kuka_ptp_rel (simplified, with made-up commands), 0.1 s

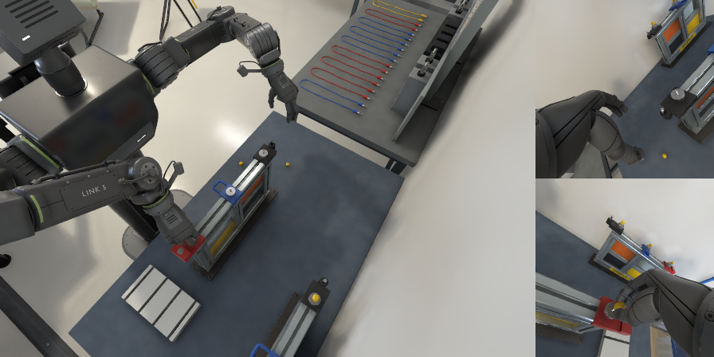R joints 136 24 -126 135 78 -68 124, 406 -76 298, -3 3 -100, 96 -27 -4, 8, tips 13 28 105, 20 49 106, 5 49 106, -8 34 51, -18 34 46. L joints 137 100 -116 131 84 -76 24, 396 355 342, 0 0 -100, -98 18 0, 62, tips 13 -2 104, 20 -76 105, 5 -77 105, -8 -33 56, -18 -33 50. Torso joints 722. Base. Camera 684 -175 965, -27 44 -86, 83 55 2

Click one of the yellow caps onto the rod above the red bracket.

R: PTP_REL {A1 -0.15, A2 -0.06, A3 -0.06, A4 -0.02, A5 -0.17, A6 0.01, A7 0.11}
R: GRIP(0.0)
L: PTP_REL {A1 -0.01, A2 -0.05, A3 -0.02, A4 -0.01, A5 -0.01, A6 0.02, A7 0.03}
